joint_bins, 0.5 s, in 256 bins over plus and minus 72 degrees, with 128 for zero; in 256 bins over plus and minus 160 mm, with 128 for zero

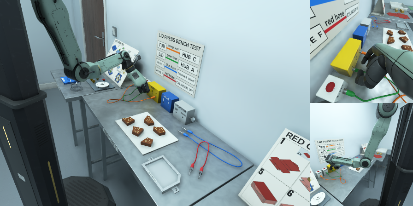R joints 4 10 86 -36 -87 126, 598 -168 59, 48 -9 -87, -47 -86 -17, 13, tips 22 33 129, 23 79 131, 8 52 86, -14 50 74. Torso joints 801. Base. Camera -461 -766 641, 79 38 -49, 48 -88 8

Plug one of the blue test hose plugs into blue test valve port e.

160 109 155 150 160 59 26 128 129 128 128 128 128 128 128 129 128 127 129 128 128 128 128
